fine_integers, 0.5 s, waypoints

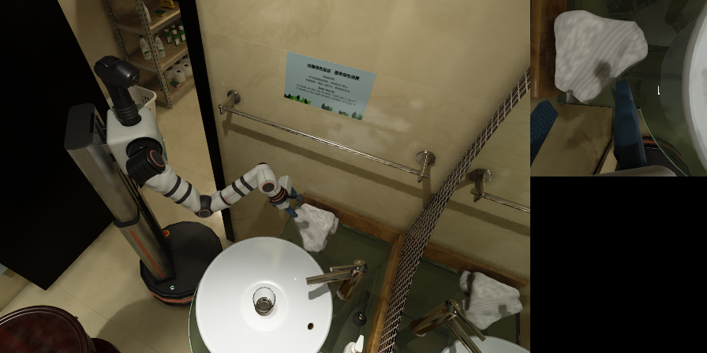R 543 -342 190, 47 -25 -85, -45 -89 1, 75. Camera 239 -904 1180, 20 60 -77, 95 -31 0
54257,-34191,18998,28168,-6744,8069,7497

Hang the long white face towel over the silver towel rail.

54215,-34160,13679,28155,-7001,8214,7496
